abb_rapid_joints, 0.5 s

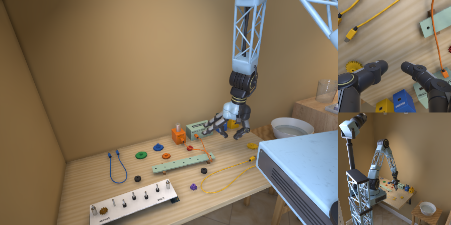R joints -35 35 -22 135 72 15 -120, 524 134 108, 12 6 -99, 39 91 10, 22, tips 0 -24 176, 30 121 160, 0 22 178, -30 122 160. Torso joints 586. Camera -198 491 610, 90 -9 -43, -14 -99 -7
MoveAbsJ [-35.0,34.8,-22.3,134.9,71.9,14.7,-119.7], vmax, fine, tool0;
g_MoveTo 22.5;
Set_thumb [0.0,-24.0,175.8];
Set_index [30.3,120.8,160.5];
Set_middle [0.0,21.8,178.1];
Set_ring [-30.3,121.7,159.7];
Set_torso [586.1];

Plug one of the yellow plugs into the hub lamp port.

MoveAbsJ [-42.9,43.0,-36.5,137.8,67.4,23.9,-88.6], vmax, fine, tool0;
g_MoveTo 22.4;
Set_thumb [0.0,-23.7,175.0];
Set_index [30.3,124.8,156.6];
Set_middle [0.0,21.7,178.2];
Set_ring [-30.3,125.1,156.4];
